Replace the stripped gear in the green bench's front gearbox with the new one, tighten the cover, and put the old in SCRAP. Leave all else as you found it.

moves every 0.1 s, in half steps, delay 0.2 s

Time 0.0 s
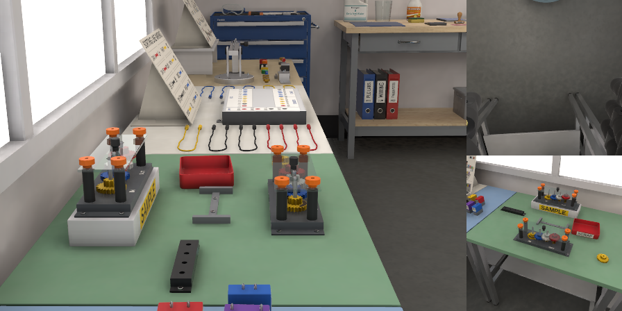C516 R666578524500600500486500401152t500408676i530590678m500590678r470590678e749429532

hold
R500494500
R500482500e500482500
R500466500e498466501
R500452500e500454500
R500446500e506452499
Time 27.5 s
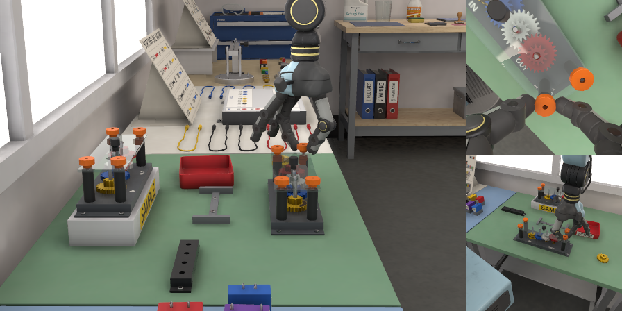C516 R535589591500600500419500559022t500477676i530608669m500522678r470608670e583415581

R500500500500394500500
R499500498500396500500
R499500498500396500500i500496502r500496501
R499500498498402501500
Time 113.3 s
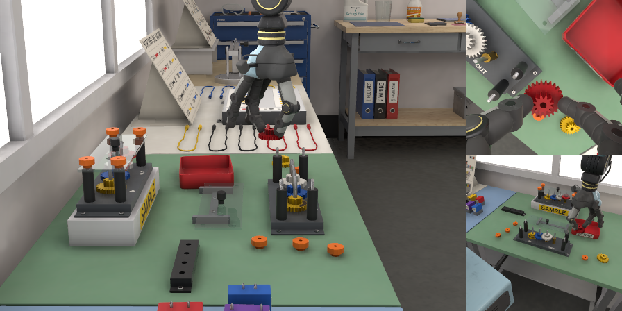C516 R517583607500600500435500576031t500474676i530594676m500528679r470596676e583418588

R487586537501548502500
R493578520501536502500
R498562508502524503500
R498542501502512503500
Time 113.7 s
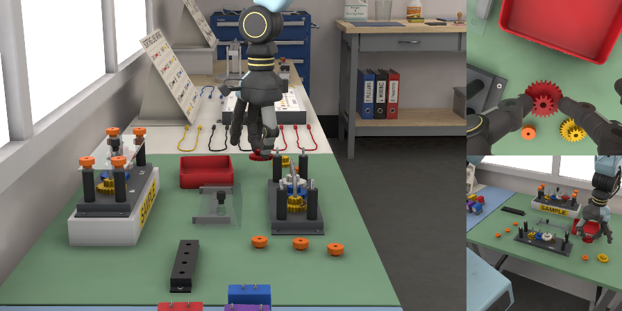C516 R513600618500600499469500595031t500474676i530594676m500528679r470596676e571431594

R502526499503504501500
R500512500
hold
hold
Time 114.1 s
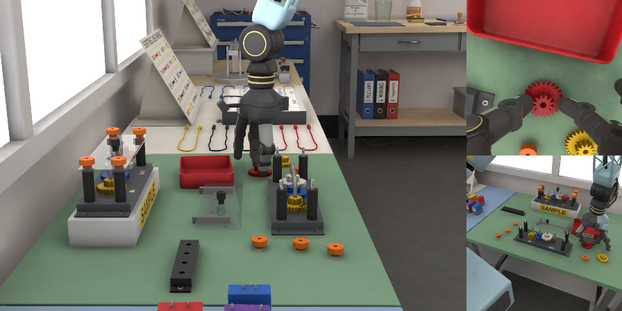C516 R513608618499600501477499597031t500474676i530594676m500528679r470596676e565438594

Ri500501500
Rt500505498i500508496m500490497r500507496
Rt500498499i500520489m500498498r500520488
Rt500493500i500522487m500503500r500520488
Rt500492500i500516489m500505500r500516489
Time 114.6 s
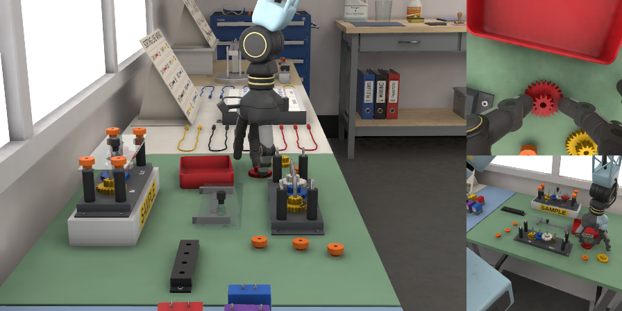C516 R513608618499600501476499597031t500474676i530596676m500528679r470597676e565438594

Ri500513490r500513490
Rt500497500
Rm500501500
hold
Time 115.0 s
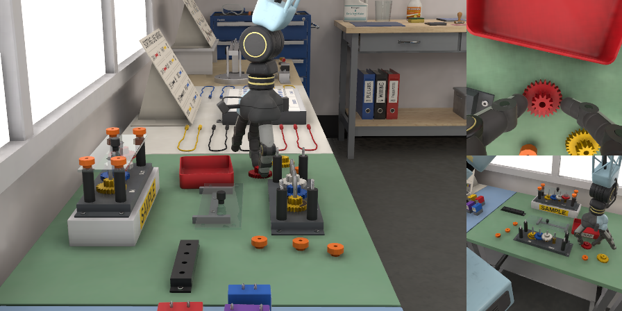C516 R513608618499600501476499597042t500466676i530622660m500531678r470622660e565438594

hold
R500480500i500501499
R500458500
R501430497500496500500
R504414491500486500500
